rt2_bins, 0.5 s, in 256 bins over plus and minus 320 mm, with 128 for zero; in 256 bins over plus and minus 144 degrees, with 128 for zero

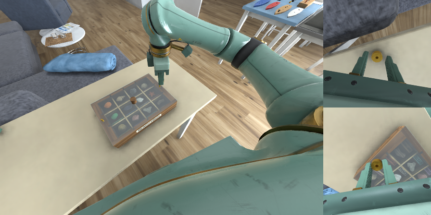R 487 -155 901, 1 0 -100, -95 32 -1, 25. L 569 533 824, -1 0 -100, -28 -96 0, 40. Base. Camera 184 -27 1230, 46 -20 -86, -40 -92 0

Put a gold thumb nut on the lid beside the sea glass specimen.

0 128 128 128 128 128 128 255 128 128 124 128 128 128 161 128 128 128
